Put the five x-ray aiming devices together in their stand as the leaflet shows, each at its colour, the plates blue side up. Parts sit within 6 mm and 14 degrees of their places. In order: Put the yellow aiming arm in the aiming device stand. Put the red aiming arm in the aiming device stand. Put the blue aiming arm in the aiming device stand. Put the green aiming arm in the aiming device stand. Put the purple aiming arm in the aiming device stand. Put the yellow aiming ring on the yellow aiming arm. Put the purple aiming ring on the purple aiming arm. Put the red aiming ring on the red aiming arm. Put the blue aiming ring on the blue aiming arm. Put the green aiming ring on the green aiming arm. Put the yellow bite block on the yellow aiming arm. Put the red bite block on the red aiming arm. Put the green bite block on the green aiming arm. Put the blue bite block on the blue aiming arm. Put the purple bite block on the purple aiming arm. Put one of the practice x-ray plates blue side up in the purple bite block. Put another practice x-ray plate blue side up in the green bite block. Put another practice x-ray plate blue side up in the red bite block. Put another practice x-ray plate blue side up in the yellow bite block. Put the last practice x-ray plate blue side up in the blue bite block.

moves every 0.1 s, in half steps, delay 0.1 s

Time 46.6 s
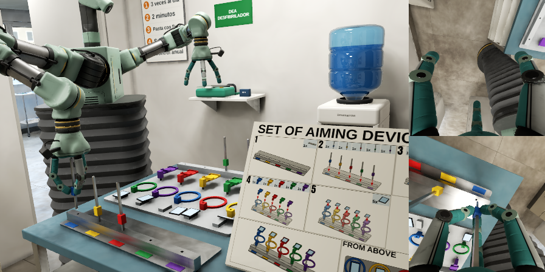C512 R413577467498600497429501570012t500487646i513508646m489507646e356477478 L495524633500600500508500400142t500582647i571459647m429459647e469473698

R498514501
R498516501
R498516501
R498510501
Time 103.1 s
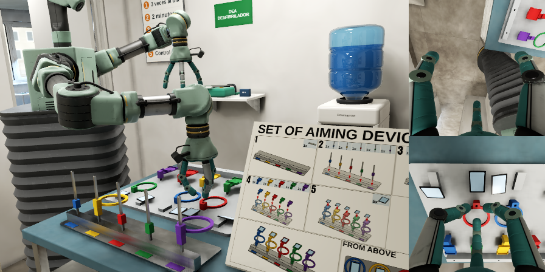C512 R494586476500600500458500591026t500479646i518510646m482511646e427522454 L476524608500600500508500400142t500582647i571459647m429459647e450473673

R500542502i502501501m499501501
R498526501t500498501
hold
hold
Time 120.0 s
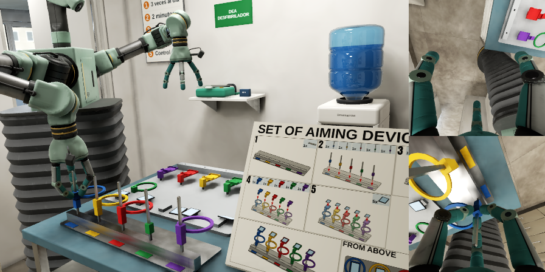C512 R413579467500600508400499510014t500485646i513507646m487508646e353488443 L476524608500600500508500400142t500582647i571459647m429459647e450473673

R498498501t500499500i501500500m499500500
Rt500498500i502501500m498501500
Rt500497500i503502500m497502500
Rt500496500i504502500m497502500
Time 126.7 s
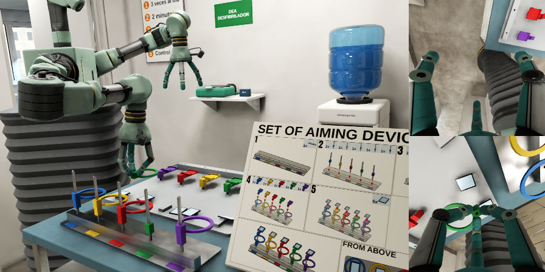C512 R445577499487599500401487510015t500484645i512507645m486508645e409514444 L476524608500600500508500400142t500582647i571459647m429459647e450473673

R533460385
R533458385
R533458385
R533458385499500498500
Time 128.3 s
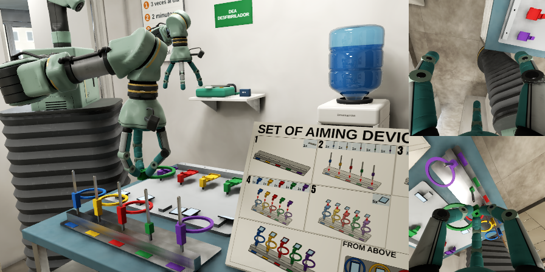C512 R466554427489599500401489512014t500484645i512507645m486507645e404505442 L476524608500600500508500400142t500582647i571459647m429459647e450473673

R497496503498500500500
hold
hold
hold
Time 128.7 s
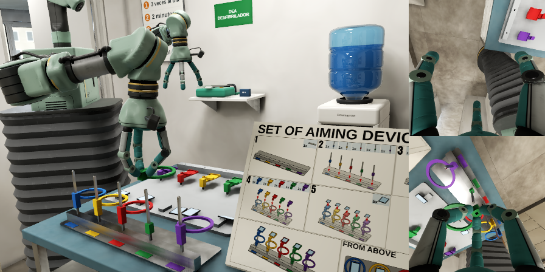C512 R466554427489599499401489512015t500483645i513507645m486508645e404505442 L476524608500600500508500400142t500582647i571459647m429459647e450473673

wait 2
R501510502500500498500
R503524503499500496500
R503526503
R501518504
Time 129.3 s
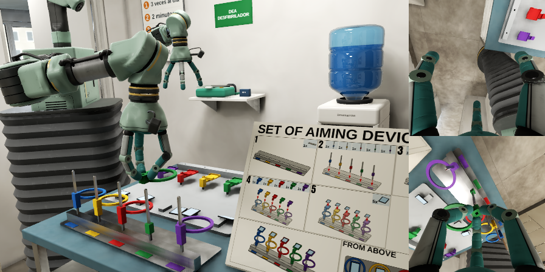C512 R467557427490599499401490512015t500483645i513507645m486508645e404506442 L476524608500600500508500400142t500582647i571459647m429459647e450473673

R497508503500500498500
R497506503
R496510501
R498512501
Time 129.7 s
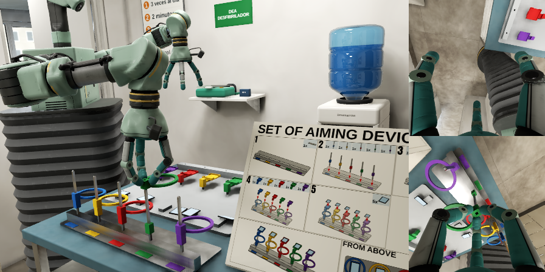C512 R467559427491600499401491512015t500483645i513507645m486508645e403506441 L476524608500600500508500400142t500582647i571459647m429459647e450473673

R498508501
hold
hold
hold
hold
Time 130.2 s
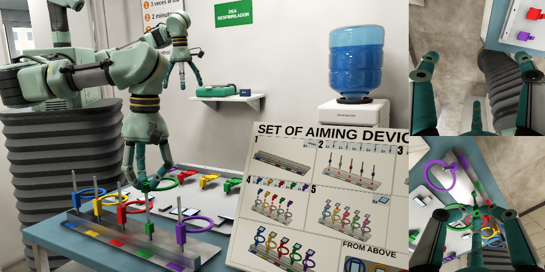C512 R468561427491600499401491512015t500483645i513507645m486508645e403507441 L476524608500600500508500400142t500582647i571459647m429459647e450473673

hold
Ri496498498m503497498
R495498503
hold
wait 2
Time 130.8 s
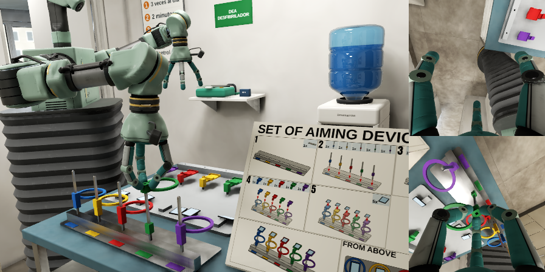C512 R467561427491600499401491512015t500483646i512507645m486507645e403507441 L476524608500600500508500400142t500582647i571459647m429459647e450473673

R497514503
R499534504498500501500
R499558504
R499566504498500501500
R497562503498502501500
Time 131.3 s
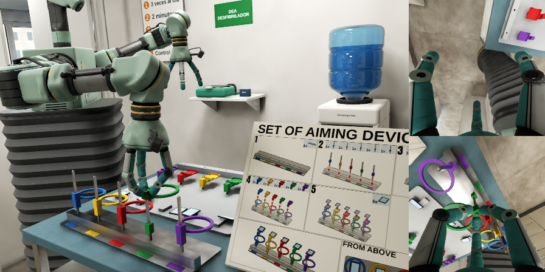C512 R467566428490599498401490512015t500483646i512507645m486507645e403508441 L476524608500600500508500400142t500582647i571459647m429459647e450473673

R497552503
R499538504
R499528504
R498516501
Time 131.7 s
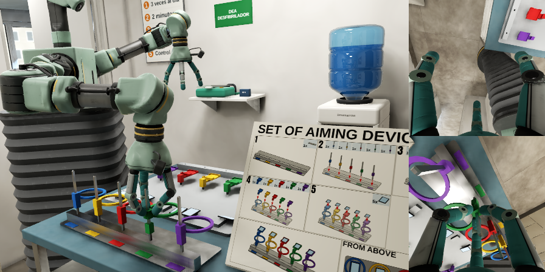C512 R468577428489599498401490513015t500483646i512507645m486507645e404511442 L476524608500600500508500400142t500582647i571459647m429459647e450473673

R498508501i498498499m503498499
Rt500501500i499499500m501499500
R497498503t500499500i501500500m499500500
Rt500498500i502501500m498501500
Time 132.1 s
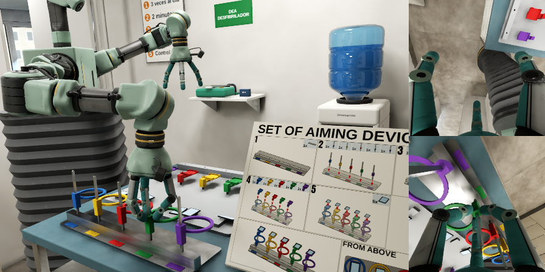C512 R468579428489599497401490513016t500483646i513507645m486508645e405511442 L476524608500600500508500400142t500582647i571459647m429459647e450473673

Rt500496500i503502500m497502500
Rt500497500
Rm499501500
hold
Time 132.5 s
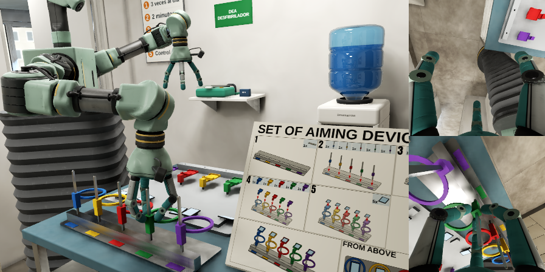C512 R468579428489599498401490513022t500480646i516509645m483509645e404511442 L476524608500600500508500400142t500582647i571459647m429459647e450473673

Rt500499500
hold
Ri501501500m499500500
Rt500499501i503501501m498501501
hold
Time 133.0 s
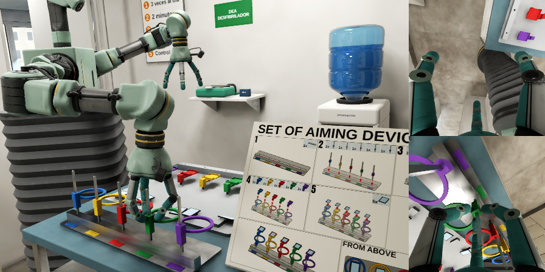C512 R468579428489599498401490513023t500479646i516509645m483509645e404511442 L476524608500600500508500400142t500582647i571459647m429459647e450473673

hold
R498474501i501501500
R498450501
R498412501
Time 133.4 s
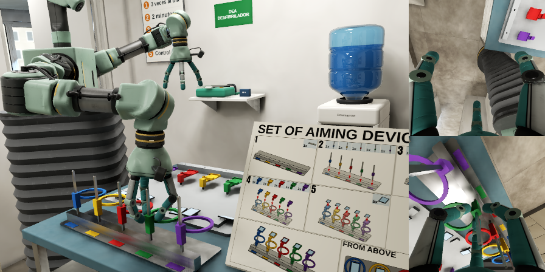C512 R468577428489599498401490513027t500478646i519510646m481510646e404510442 L476524608500600500508500400142t500582647i571459647m429459647e450473673

R500390510t500499500m499501500
R507396537i501501500
R517422572500498498500
R526470601
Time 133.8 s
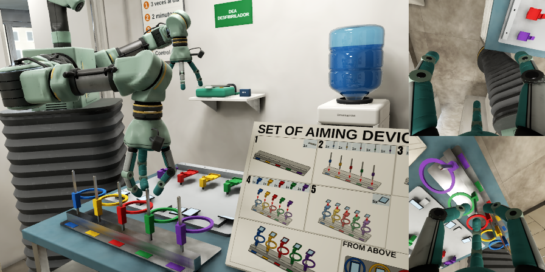C512 R468560431490599497401490513029t500477646i519511646m481511646e405507442 L476524608500600500508500400142t500582647i571459647m429459647e450473673

R533506617500498498500
R535532624500500498500e542516515
R534538626501500496500e547522518
R532538628501500496500e554530524
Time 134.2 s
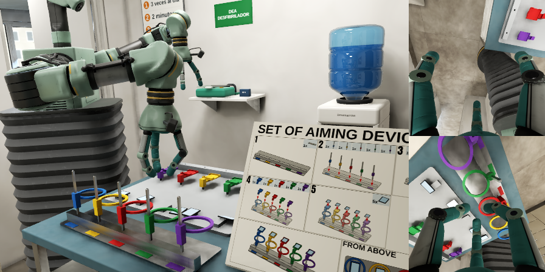C512 R474561448491600497401491512029t500477646i520512646m480511646e409509443 L476524608500600500508500400142t500582647i571459647m429459647e450473673

R532538628501498496500e555536526
R532538628501498496500e565542535
R534538626501498494500
R534538626
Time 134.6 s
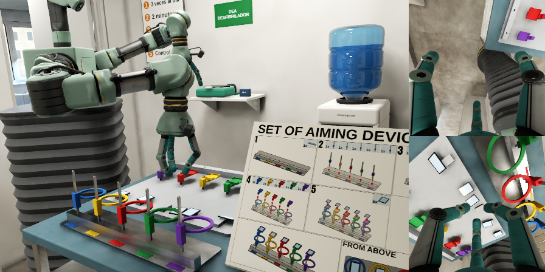C512 R481569472493600497401494512029t500477646i520512646m480511646e421516449 L476524608500600500508500400142t500582647i571459647m429459647e450473673

R534538626501498496500
R534538626501498496500
R533536626501498496500
R529534616499500496500
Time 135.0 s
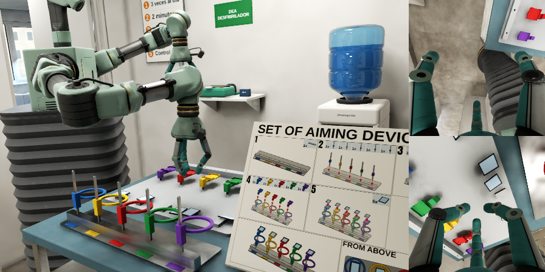C512 R488576494496600498401496511029t500477646i520512646m480511646e433523458 L476524608500600500508500400142t500582647i571459647m429459647e450473673

R525530605499500496500
R521524581501500496500
R516516560
R506508532
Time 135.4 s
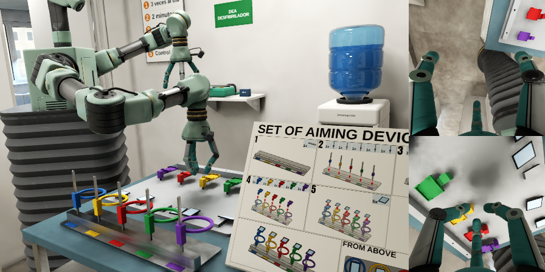C512 R492581511498600498401498510029t500477646i520512646m480511646e441529467 L476524608500600500508500400142t500582647i571459647m429459647e450473673

hold
R499498504
hold
hold
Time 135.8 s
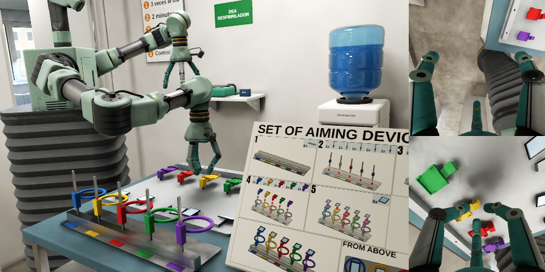C512 R493582514498600498401498510029t500477646i520512646m480511646e442529468 L476524608500600500508500400142t500582647i571459647m429459647e450473673

hold
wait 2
R498514501498500500500t500501500i499499500m502500500
R498530500t500505498i495497498m506497498
R498540501t500501500i500499500m501500500
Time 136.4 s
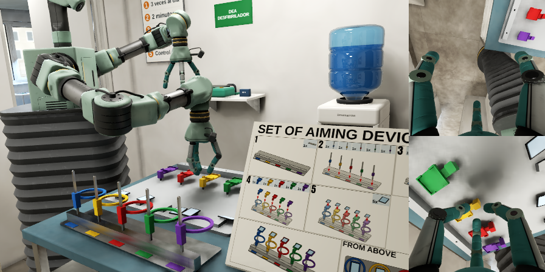C512 R493584514498600498401498510028t500478646i519511646m481511646e442530469 L476524608500600500508500400142t500582647i571459647m429459647e450473673

R500536502t500504499i496498499m504497499
R500524502t500499501i501500501m500500501
Rt500503499i496498499m504497499
R498500501t500498501i502501501m497501501
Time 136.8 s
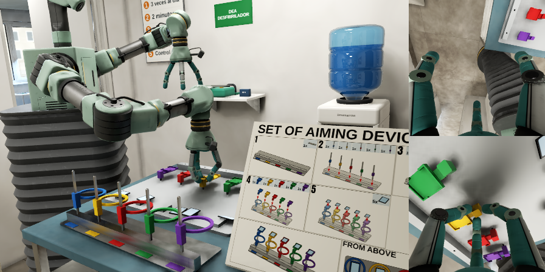C512 R494590514498600497401498510021t500481646i517509645m484509646e441533469 L476524608500600500508500400142t500582647i571459647m429459647e450473673

Rt500502501i499499501m499501501
Rt500503501i498499501
Rt500504500
Rt500502499m503498499
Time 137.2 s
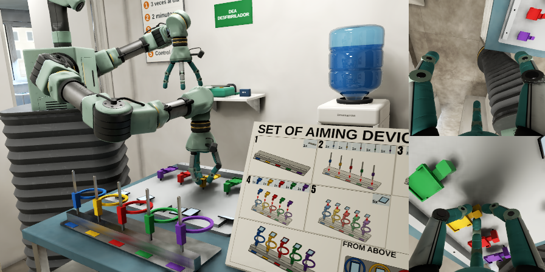C512 R494590514498600497401498510021t500482647i516509646m483510647e441533469 L476524608500600500508500400142t500582647i571459647m429459647e450473673

Rt500505498i494497497m508495497
Rt500508497i491495495m511493495
Rt500507497i492496496m509495496
hold
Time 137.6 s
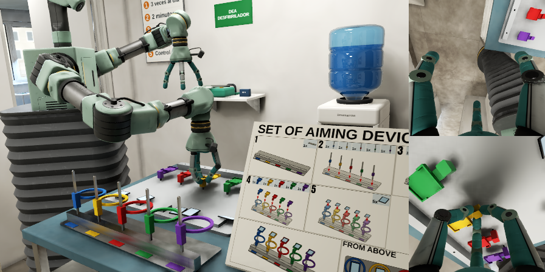C512 R494590514498600497401498510014t500485646i513507645m486508646e441533469 L476524608500600500508500400142t500582647i571459647m429459647e450473673

Rm508495496
Rm508494496
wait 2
R498476501
R494450499
